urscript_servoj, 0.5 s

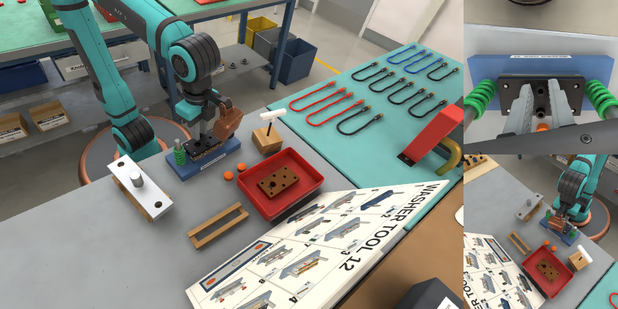R joints -19 -17 119 0 78 -2, 451 136 78, 0 0 -100, -36 93 0, 20. Camera 892 -63 575, -51 37 -77, 52 85 6
servoj([-0.3344, -0.3020, 2.0803, -0.0003, 1.3648, -0.0391])
rq_move(208)

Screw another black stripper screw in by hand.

servoj([-0.3344, -0.3009, 2.0794, -0.0021, 1.3647, -0.5019])
